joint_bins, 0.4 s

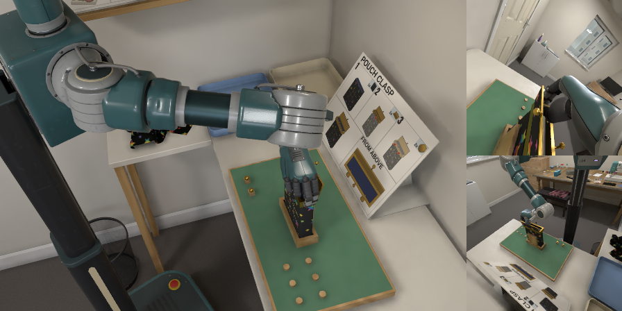R joints 82 43 -123 97 -108 110 -3, 408 -337 212, -12 -32 -94, -40 -85 34, 0, tips 14 41 123, 23 52 124, 7 54 125, -10 43 56, -22 42 51. Torso joints 905. Base. Camera -58 -823 1066, 34 61 -72, 82 -57 -9

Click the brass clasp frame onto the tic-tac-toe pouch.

126 127 129 125 129 127 129 0 129 128 128 128 128 128 128 128 127 128 128 128 128 128 128 128 128 128 128
